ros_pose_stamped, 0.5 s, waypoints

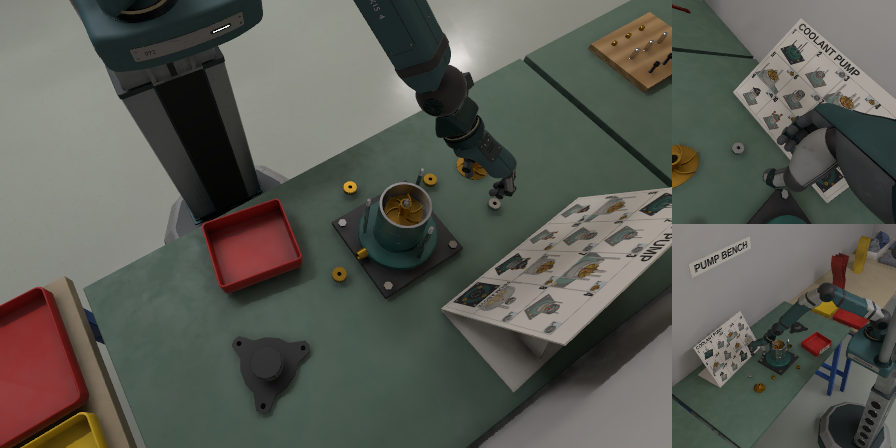R 587 426 146, -5 14 -99, 90 44 2, 40, tips 15 19 124, 21 74 125, 4 74 125. Base. Camera 841 -34 837, -39 22 -89, 48 88 0
pose: {position: {x: 0.5874, y: 0.4256, z: 0.1455}, orientation: {x: -0.526, y: -0.848, z: -0.046, w: 0.057}}
gripper: {position: 0.0395}
thumb: {thumb_x: 0.0153, thumb_y: 0.0195, thumb_z: 0.1242}
index: {index_x: 0.0211, index_y: 0.0739, index_z: 0.1252}
middle: {middle_x: 0.0042, middle_y: 0.0741, middle_z: 0.1254}
base: {forward: 0.0000, left: 0.0000, turn_left: 0.000}

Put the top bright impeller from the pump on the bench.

pose: {position: {x: 0.5704, y: 0.3261, z: 0.1949}, orientation: {x: -0.522, y: -0.853, z: -0.015, w: 0.019}}
gripper: {position: 0.0399}
thumb: {thumb_x: 0.0153, thumb_y: 0.0196, thumb_z: 0.1242}
index: {index_x: 0.0211, index_y: 0.0741, index_z: 0.1252}
middle: {middle_x: 0.0042, middle_y: 0.0745, middle_z: 0.1253}
